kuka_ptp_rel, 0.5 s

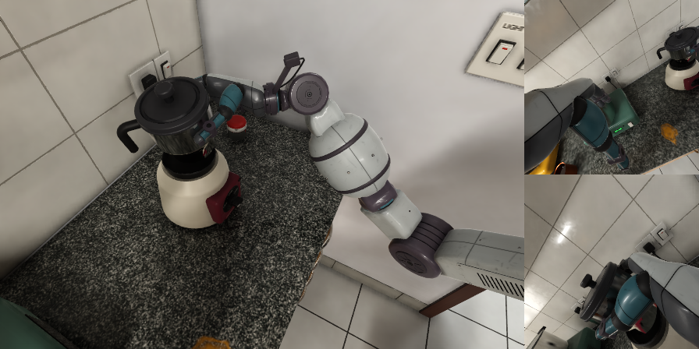R joints 63 18 6 95 62 -60 51, 897 -233 274, 31 94 -15, 95 -31 0, 118, tips 20 -7 152, 29 133 150, 6 130 154. L joints 112 44 -42 119 69 -115 57, 642 185 428, 0 0 -100, -100 0 0, 119, tips 21 14 152, 30 -130 154, 6 -130 154. Torso joints 423. Camera 571 76 622, 28 -57 -77, -88 -47 3

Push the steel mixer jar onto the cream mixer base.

R: PTP_REL {A1 -2.73, A2 -4.70, A3 4.18, A4 -0.50, A5 5.63, A6 4.60, A7 -2.45}
R: GRIP(103.6)
L: PTP_REL {A1 0.09, A2 -0.01, A3 0.03, A4 -0.01, A5 0.04, A6 -0.05, A7 0.00}
